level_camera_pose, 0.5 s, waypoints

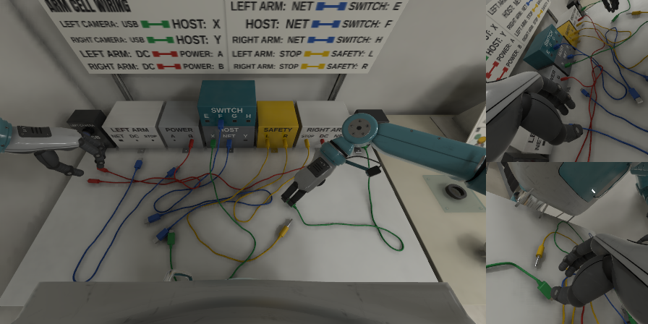R 143 484 222, -20 98 -4, -81 -18 -56, 28, tips 16 25 124, 24 68 125, 7 68 126. L -362 374 246, 0 100 0, -77 0 -64, 28, tips 15 -26 124, 24 -68 125, 6 -68 126. Base. Head 0 55. Camera 546, 0 82 57, 100 0 0
R536621305480598496419482444028t500500500i500500500m500500500 L409593311500600500423500436028t500500500i500500500m500500500 B500500500 E500500

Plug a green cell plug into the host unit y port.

R536631305467594488422466448027t500501500i500498500m500498500 E501500
